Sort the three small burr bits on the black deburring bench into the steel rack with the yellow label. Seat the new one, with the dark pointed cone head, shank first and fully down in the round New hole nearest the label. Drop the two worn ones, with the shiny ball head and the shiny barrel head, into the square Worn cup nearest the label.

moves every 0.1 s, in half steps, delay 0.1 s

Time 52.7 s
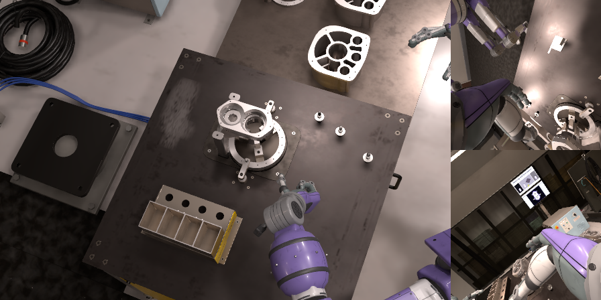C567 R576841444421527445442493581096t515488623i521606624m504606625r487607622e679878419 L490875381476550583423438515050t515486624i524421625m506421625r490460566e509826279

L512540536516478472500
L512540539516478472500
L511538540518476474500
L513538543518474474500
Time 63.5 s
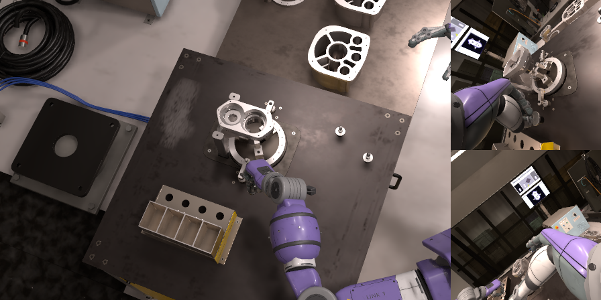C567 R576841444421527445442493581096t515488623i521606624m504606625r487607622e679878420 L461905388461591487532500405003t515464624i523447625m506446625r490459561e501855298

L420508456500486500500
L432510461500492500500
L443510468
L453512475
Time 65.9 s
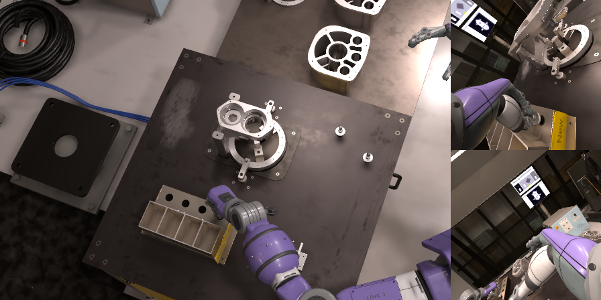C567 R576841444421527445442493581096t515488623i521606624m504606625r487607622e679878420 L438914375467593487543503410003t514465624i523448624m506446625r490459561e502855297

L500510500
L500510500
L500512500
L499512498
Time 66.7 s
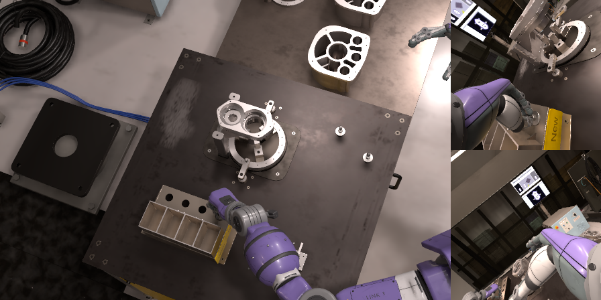C567 R576841444421527445442493581096t515488623i521606624m504606625r487607622e679878420 L438919375467593487543503410002t514464624i523448624m506446625r490459561e502857298

hold
hold
L500500500
hold
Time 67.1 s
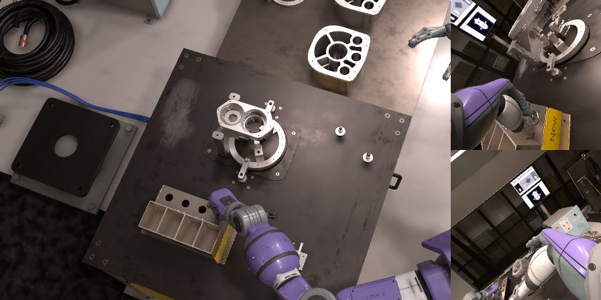C567 R576841444421527445442493581096t515488623i521606624m504606625r487607622e679878420 L438919375467593487543503410002t514464624i524448625m506446625r490459561e502858298

hold
hold
hold
hold
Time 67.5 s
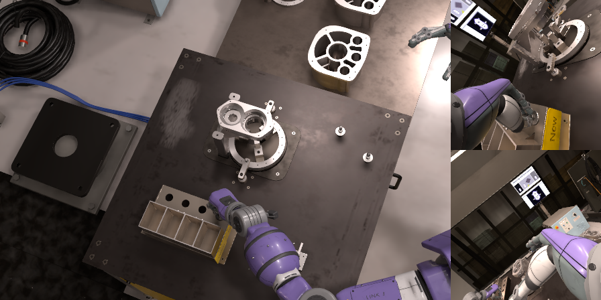C567 R576841444421527445442493581096t515488623i521606624m504606625r487607622e679878420 L438919375467593487543503410002t514464624i524448625m506446625r490459561e502857298

L501500502t501498500m500501500
Lt500499500m500501500
Lt500501500i500499500m500499500
Lt500502500i500498500m500498500
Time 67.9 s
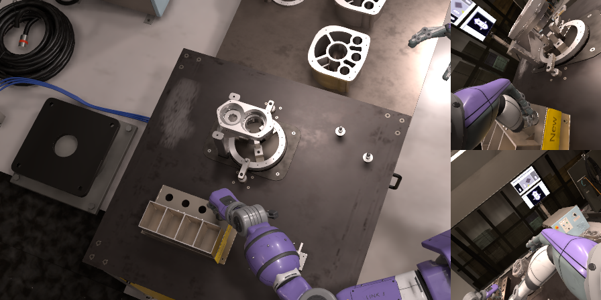C567 R576841444421527445442493581096t515488623i521606624m504606625r487607622e679878420 L438919375467593487543503410003t514465624i524448625m506446625r490459561e502857298

Lt500502500i500497500m500497500
L503494500t500503500i500497500m500497500
L504472502501506502500t500507500i500490500m500492500r500500501
L512450506500512503500t501512500i500487500m500487500r500501503
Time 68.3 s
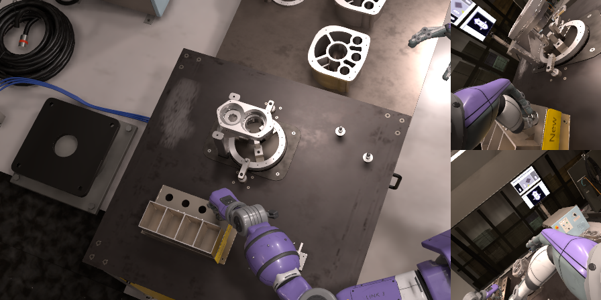C567 R576841444421527445442493581096t515488623i521606624m504606625r487607622e679878420 L439919375467593487543503410008t514467624i523445625m506443625r490459561e502857298

L540446519500520503500t501511500i500485500m500487500r500501504
L571454536500526503500t501506500m500491500
L594472546500528503500
L603484552500526503500r500500501
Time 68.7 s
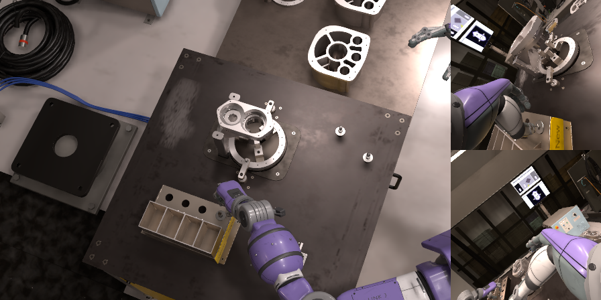C567 R576841444421527445442493581096t515488623i521606624m504606625r487607622e679878420 L446909379463593492531504405033t515478624i523430625m506430625r490460565e502851294

L606494555498526501500
L607494557498526501500
L604496556498526504500
L602496557500526503500
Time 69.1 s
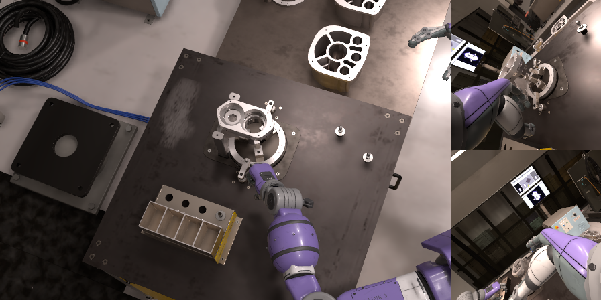C567 R576841444421527445442493581096t515488623i521606624m504606625r487607622e679878420 L467907390460592498513503401035t515478624i524428625m506428625r490460566e502852295

L599500560500528503500
L600504564500528503500e504552548
L600508567498526504500
L597508569500524503500
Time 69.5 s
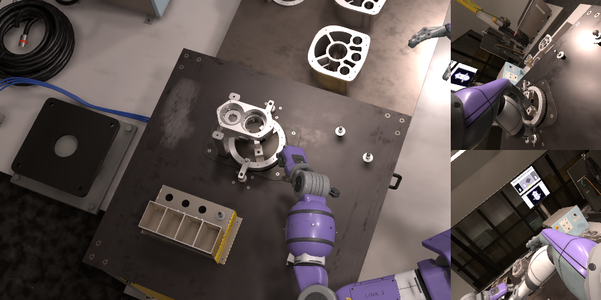C567 R576841444421527445442493581096t515488623i521606624m504606625r487607622e679878420 L488907403458591505494503400035t515478624i524428625m506428625r490460566e502862302

L591514572500524503500
L587518574500524503500
L588520578500526503500
L583520578500526503500
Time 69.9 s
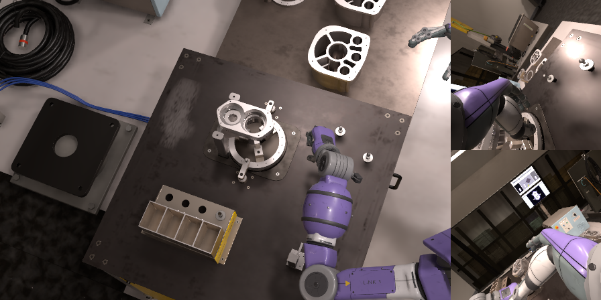C567 R576841444421527445442493581096t515488623i521606624m504606625r487607622e679878419 L507909418457590512477501403035t515478624i523428625m506428625r490460566e506874317

L576524573500522503500
L566528563500516503500
L553528550
L541526537
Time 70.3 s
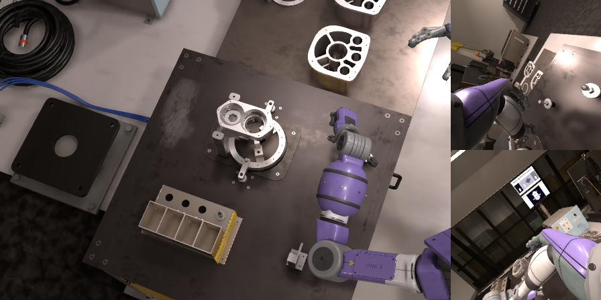C567 R576841444421527445442493581096t515488623i521606624m504606625r487607622e679878419 L523914433458589518462500408035t515478624i523428625m506428625r490460566e512882332

L524516522
hold
hold
hold
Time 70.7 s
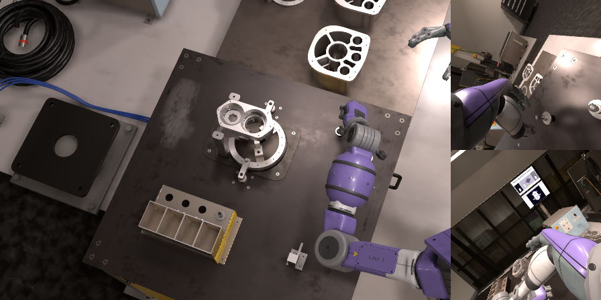C567 R576841444421527445442493581096t515488623i521606624m504606625r487607622e679878419 L528918438458589518461500408035t515478624i523428625m506428625r490460566e516885338

L498518501t500495500i500504500m500505500
L500534503
L500542503t500495500i500504500m500505500
L500536503t500496500i500505500m500505500
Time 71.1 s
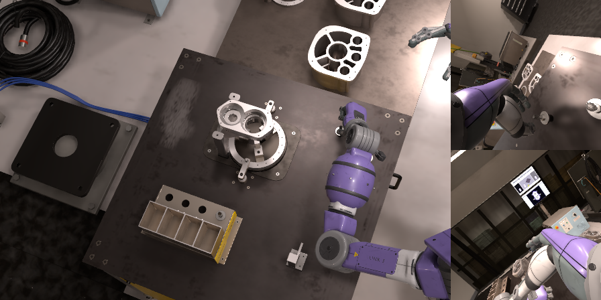C567 R576841444421527445442493581096t515488623i521606624m504606625r487607622e679878419 L528921438458589518461500408028t515475624i524431625m506432625r490460566e517886338

L500528500t500496500m501505500
L502520499t500496500i500505500m501505500
L500512500t500496500i500505500m500505500
Lt500496500i500505500m500505500
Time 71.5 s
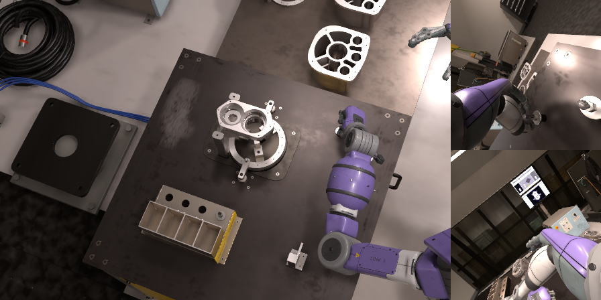C567 R576841444421527445442493581096t515488623i521606624m504606625r487607622e679878419 L528927438458589518461500408018t515470624i524436625m507438625r490460566e518888337

L500502500t500496500i500505500m500505500
Lt500496500i500505500m500506500
Lt500496500i500505500m500506500
L500500500t500495500i500505500m500506500
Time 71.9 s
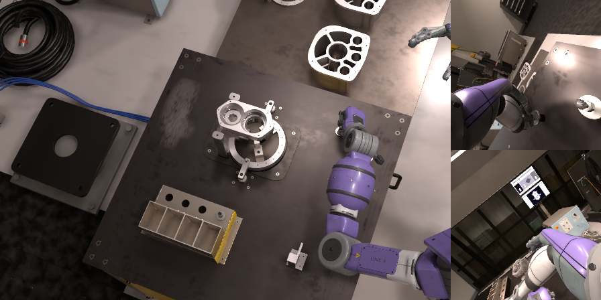C567 R576841444421527445442493581096t515488623i521606624m504606625r487607622e679878419 L528928438458589518461500408008t515466624i524442625m507444626r490460566e518888337

Lt500501500i500505500m500500499
Lt500497499i500501499m500502498
Lt500495498m499503498r500500498
Lr500500497
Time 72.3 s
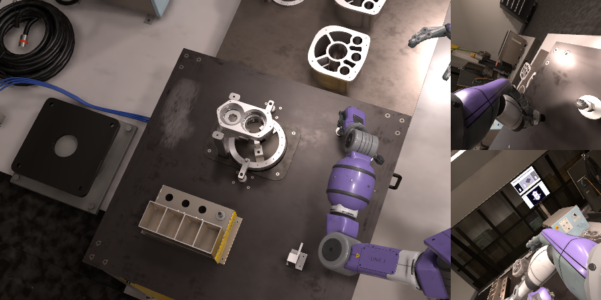C567 R576841444421527445442493581096t515488623i521606624m504606625r487607622e679878419 L528928438458589518461500408004t515465625i524447626m507446625r490460566e518888337

L500496500i500501500
L498476497500496500500r500499498e490488503
L492450493500492500500r500499498
L479430483500484500500
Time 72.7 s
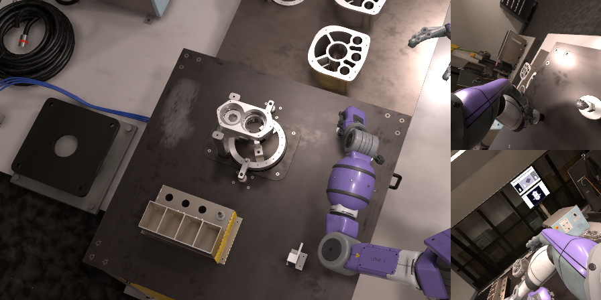C567 R576841444421527445442493581096t515488623i521606624m504606625r487607622e679878419 L528926438457589518462500408002t516463624i524445625m506447625r490460563e518888337

L462424471500480500500
L443434453500478500500
L429452441498478501500
L420464433498478501500
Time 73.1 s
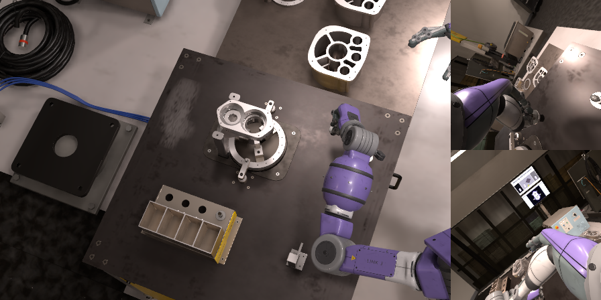C567 R576841444421527445442493581096t515488623i521606624m504606625r487607622e679878420 L521912432456589513474501404002t516463624i524446626m506447625r490459562e513882334

L420472433498478501500
L419474431501478502500i499502499
L418474430501478502500
L418474430498480501500e476446430
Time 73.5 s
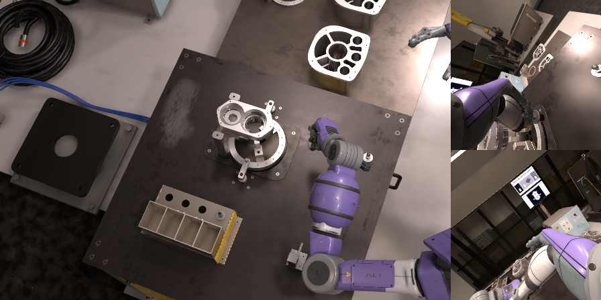C567 R576841444421527445442493581096t515488623i521606624m504606625r487607622e679878420 L505906418453588505489500401002t516463624i524446625m506447625r490459561e507876320

L416476431498480501500e479440433
L415476429498478501500
L417480428500478500500
L418480430500478500500
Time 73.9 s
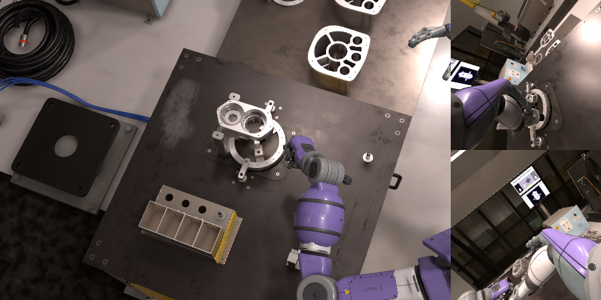C567 R576842444421527445442493581096t515488623i521606624m504606625r487607622e679878420 L488901403453588498504500400002t516463624i524446625m506447625r490459561e502864306

L415482429498478501500
L415484429498478501500
L414486428498478501500
L415488426501478502500
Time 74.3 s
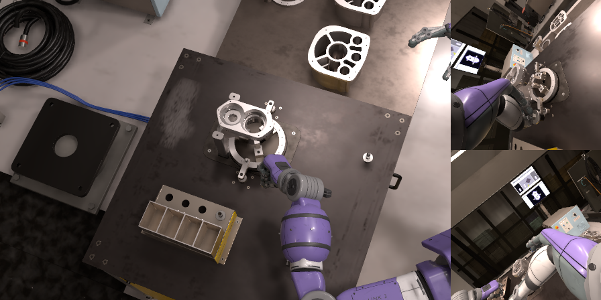C567 R576841444421527445442493581096t515488623i521606624m504606625r487607622e679878420 L471897389453588491519500402002t516463624i524446625m506447625r490459561e502850295

L417490428501480502500
L414490428500480500500
L414492428498478501500t499496499i499503499
L415492429498478501500
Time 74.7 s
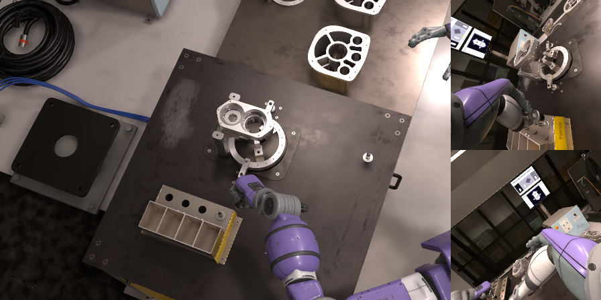C567 R576841444421527445442493581096t515488623i521606624m504606625r487607622e679878420 L453895374454588484533500406002t516463624i524446625m506447625r490459561e503835289

L419494431498480501500
L426504436500480500500
L437518445501482502500
L456538463
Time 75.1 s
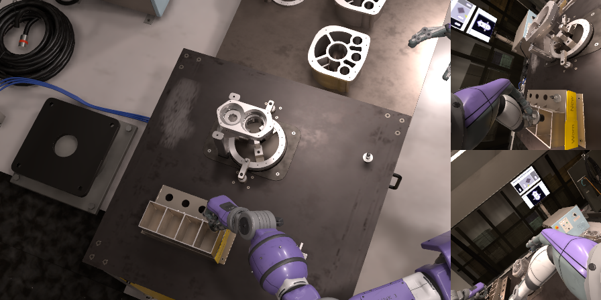C567 R576841444421527445442493581096t515488623i521606624m504606625r487607622e679878420 L437894359457587477547500411002t515464624i523446625m506447625r490459561e504830287

L474550480498496501500
L487554490
L494548495
L499528498
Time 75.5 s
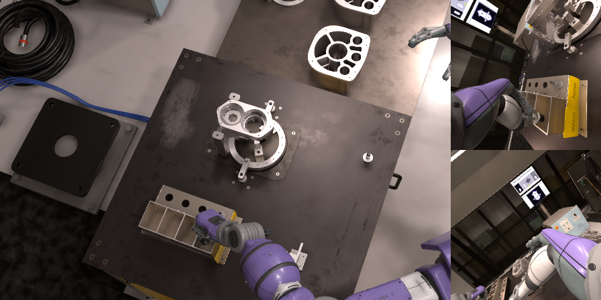C567 R576841444421527445442493581096t515488623i521606624m504606625r487607622e679878420 L430903354458587475551500414002t515464624i523446625m506447625r490459561e503835288

hold
L500500500
hold
Lt499497500i500502500m500501500
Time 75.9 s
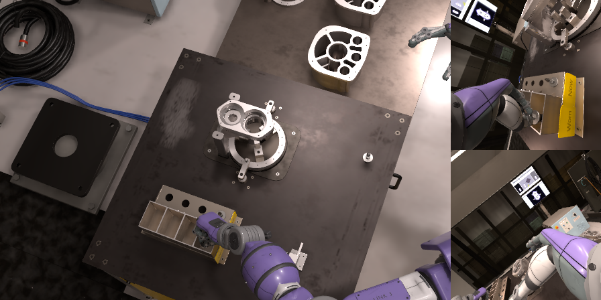C567 R576841444421527445442493581096t515488623i521606624m504606625r487607622e679878420 L430907354458587475551500414002t515464624i523446625m506447625r490459561e503837289

L500500500t500499500i500501500
L500502500t500501500i500499500m500499500
hold
Lt500502500i500498500m500498500
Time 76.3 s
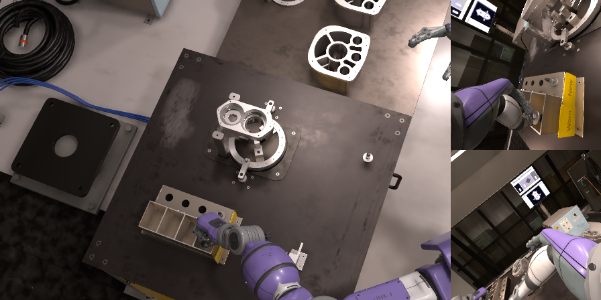C567 R576841444421527445442493581096t515488623i521606624m504606625r487607622e679878420 L430907353458587475551500414003t515464625i524446626m506447626r490459561e503837289

L500498500t500503500i500497500m500497500
L503494500500502500500t500506500i500492500m500491500r500500502
L515480506502508499500t500511500i500487500m500486500r500501503
L531468514502514499500t500512500i500486500m500485500r500501503
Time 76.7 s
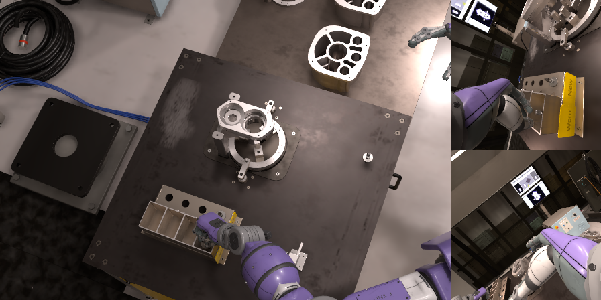C567 R576841444421527445442493581096t515488623i521606624m504606625r487607622e679878420 L430907354458587475551500414010t515468625i523442625m506443626r490459562e503836289

L559472530502520499500t500508500r500501503e509466485
L583488545499524498500e509472488
L595502551499524498500r500500501e505484494
L599508550500524497500e504492495
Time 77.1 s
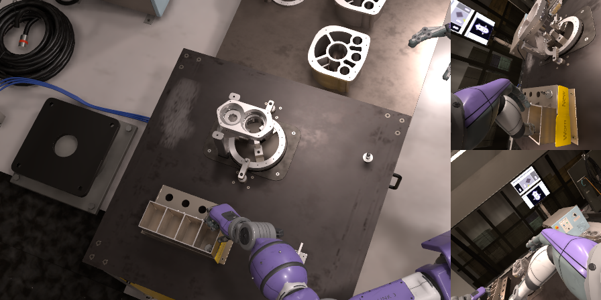C567 R576841444421527445442493581096t515488623i521606624m504606625r487607622e679878419 L441902359455587481539500408035t515478625i524429625m506428626r490460566e505830287

L600506551500526497500
L599506550500526497500
L600510551500526497500
L600508554500526497500
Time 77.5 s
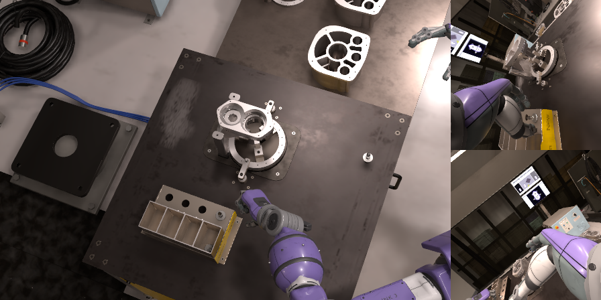C567 R576841444421527445442493581096t515488623i521606624m504606625r487607622e679878419 L461904370453588489522500402036t515479625i524428625m506428626r490460566e505829286

L598508551500526497500
L602510553500528497500
L599510553500526497500
L599512553500526497500
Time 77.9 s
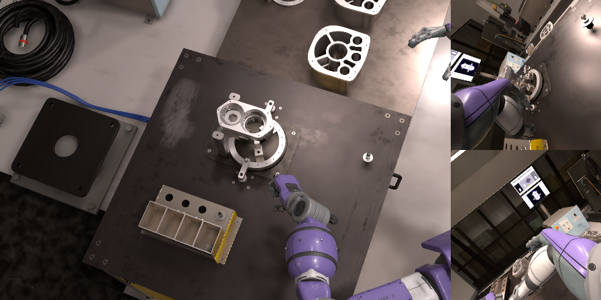C567 R576841444421527445442493581096t515488623i521606624m504606625r487607622e679878419 L481905381453588498503500400036t515479625i524428625m506428626r490460566e504835288

L598514551499526498500
L599512550500526500500
L600514551502524499500
L599514553500524497500e502582552
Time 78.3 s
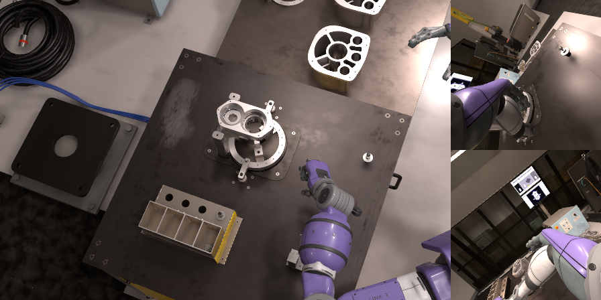C567 R576841444421527445442493581096t515488623i521606624m504606625r487607622e679878419 L502908392455589506485499401036t515479625i524428625m506428626r490460566e502850294

L599518553500526497500e508582559
L596514552500526497500
L600518551500526497500
L595516551500524500500
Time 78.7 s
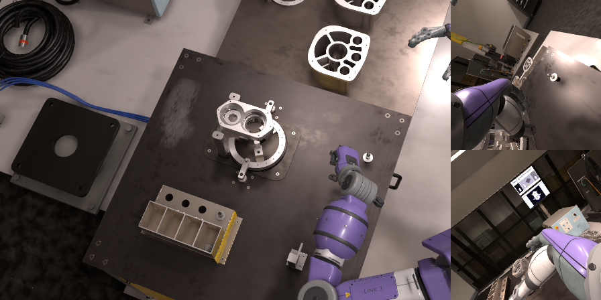C567 R576841444421527445442493581096t515488623i521606624m504606625r487607622e679878420 L522911403458590514468500405036t515479625i524428625m506428626r490460566e504868305

L588522546500520500500
L576524540502516499500
L563526532
L547524525500504500500
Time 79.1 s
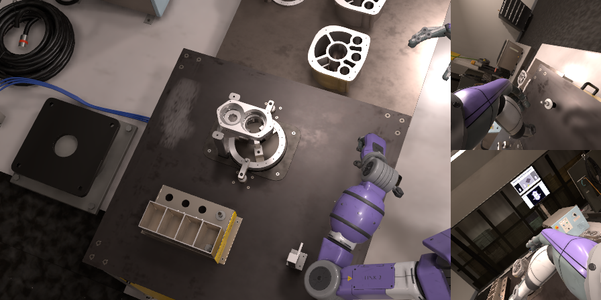C567 R576841444421527445442493581096t515488623i521606624m504606625r487607622e679878420 L540915413461590520455500411036t515479625i524428625m506428626r490460566e509881319

L525514513
L509506505
hold
hold
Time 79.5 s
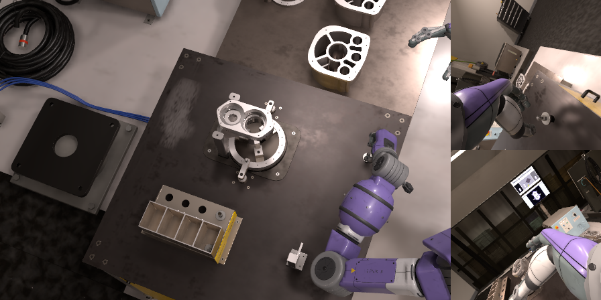C567 R576841444421527445442493581096t515488623i521606624m504606625r487607622e679878420 L547918416461590521453500412036t515479625i524428625m506428626r490460566e513886324

L499516498t500496500i500503500m500503500
L498532501t500494500i500505500m500506500
L500540500t500494500
L500538500t500495500i500505500m500506500
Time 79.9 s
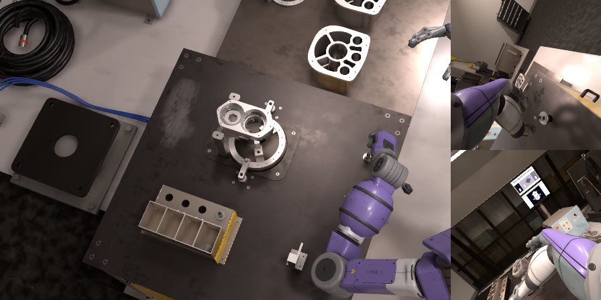C567 R576841444421527445442493581096t515488623i521606624m504606625r487607622e679878420 L546921416461590521453500412030t515476625i524431625m506430626r490460566e513887323

L500530500t500495500i500505500m500506500
L500520500t500495500i500505500m500506500
L500510500t500495500i500505500m500506500
Lt500495500i500505500m501506500
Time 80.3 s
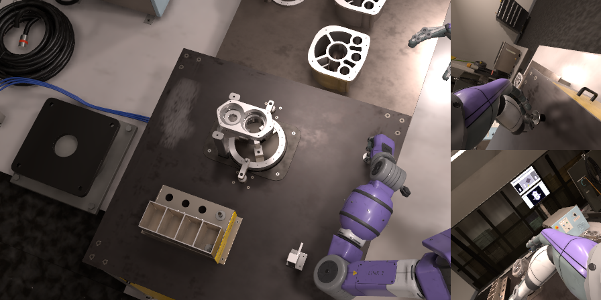C567 R576841444421527445442493581096t515488623i521606624m504606625r487607622e679878420 L546927416461590521453500412017t515469625i524437625m506438626r490460566e515889322

L500502500t500495500i500505500m501506500
Lt500495500i500505500m500506500
L500502500t500495500i500505500m500506499
Lt500500499i500505500m500501499
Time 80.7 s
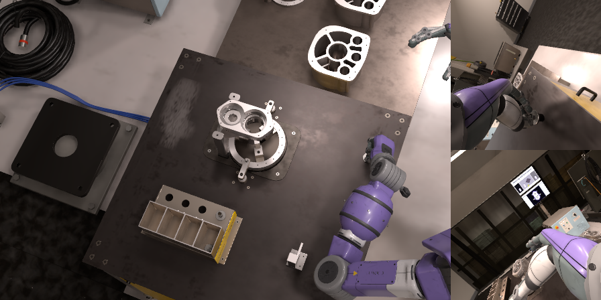C567 R576841444421527445442493581096t515488623i521606624m504606625r487607622e679878420 L546928416461590521453500412006t515464625i524442626m507444626r490460566e515889322

Li500506500
Lt500493498i500501499m499504498
Lr500499498
Lr500500497
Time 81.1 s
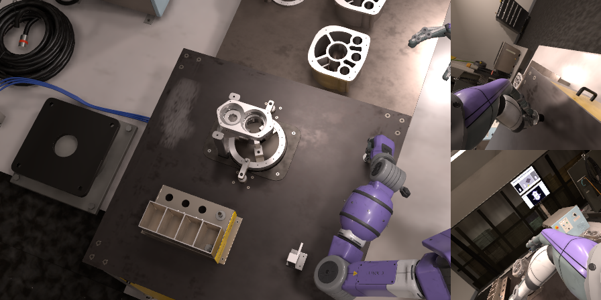C567 R576841444421527445442493581096t515488623i521606624m504606625r487607622e679878420 L546928416461590521453500412004t515465624i524448626m507445626r490460566e515889322

L500496500t500495499r500500497
L496474498500494500500i499501500r500500498
L489448496500488500500e486480508
L473426488500482500500
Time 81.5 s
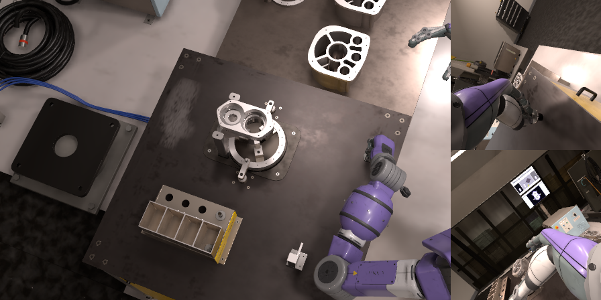C567 R576841444421527445442493581096t515488623i521606624m504606625r487607622e679878420 L546927416461590520454500411002t515462625i524445625m506445626r490460563e515889322

L453418478501478502500
L429430467500476503500
L411450457498476501500
L403466453498476501500
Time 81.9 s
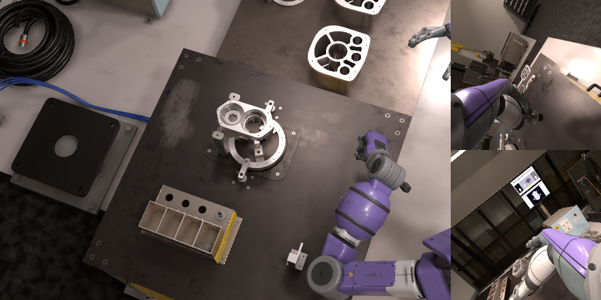C567 R576841444421527445442493581096t515488623i521606624m504606625r487607622e679878420 L537912411458589515467500405002t515462625i523445625m506446626r490459562e509881320

L397468451501476502500
L397470451500476503500
L397472451500476503500
L395474449498474501500
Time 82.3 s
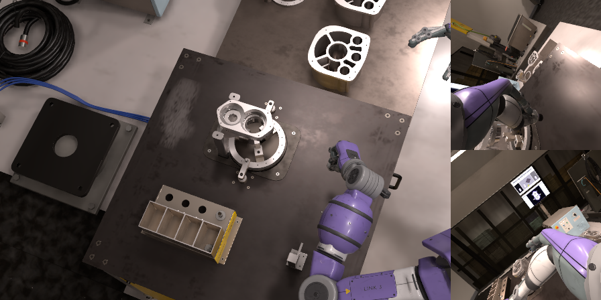C567 R576841444421527445442493581096t515488623i521606624m504606625r487607622e679878420 L517905401455589508484500401002t515462625i523446625m506446626r490459562e504868306

L398476450498476501500
L398478450500476503500
L395478449500476503500
L395480449501476502500t498496499i500502499r500500499
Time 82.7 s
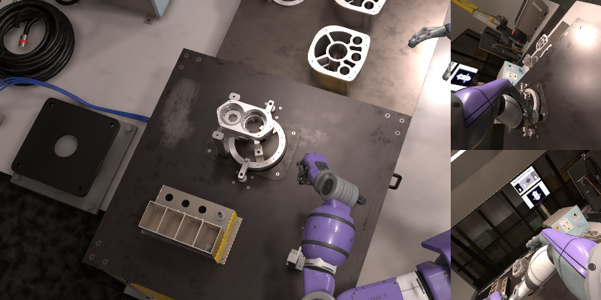C567 R576841444421527445442493581096t515488623i521606624m504606625r487607622e679878420 L495900391453588499501499400002t515462625i523445625m506446626r490459562e502850294

L394482451501476502500
L395486449500476503500e511440479
L397488451498476501500e509464483
L395488449500476500500e507476490
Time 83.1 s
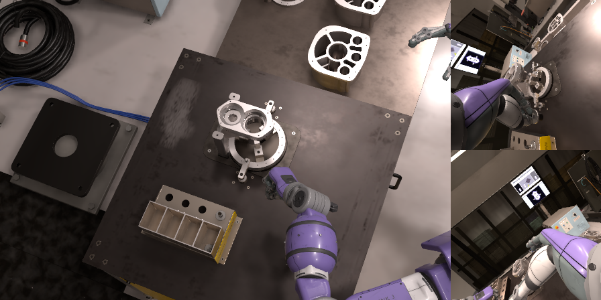C567 R576841444421527445442493581096t515488623i521606624m504606625r487607622e679878420 L474897380453588491518500402001t514462625i524446625m506446626r490459561e504834288

L394490448501476502500
L395492449500478503500
L395494449500478503500
L402500455500478503500
